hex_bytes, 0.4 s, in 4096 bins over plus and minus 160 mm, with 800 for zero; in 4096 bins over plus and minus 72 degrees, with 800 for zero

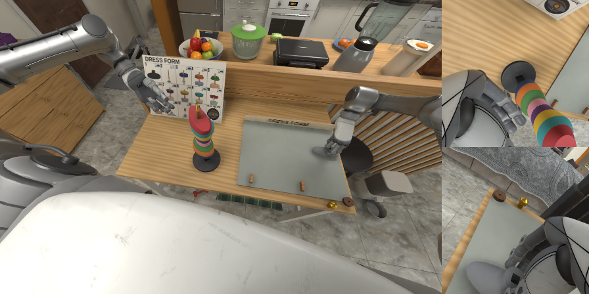R 514 597 354, -1 100 0, -37 0 -93, 27, tips 15 30 136, 26 72 137, 7 75 138, -11 43 72. L -182 355 385, 78 10 -62, 6 -99 -9, 27, tips 14 -24 135, 25 -68 137, 7 -66 137, -11 -43 72. Base. Camera 655, 0 86 51, 100 0 0

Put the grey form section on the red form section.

7F9808767800800800E15800800800800800800800800800800800800800800800800800800BD7800800800800800800800800800800800800800800800
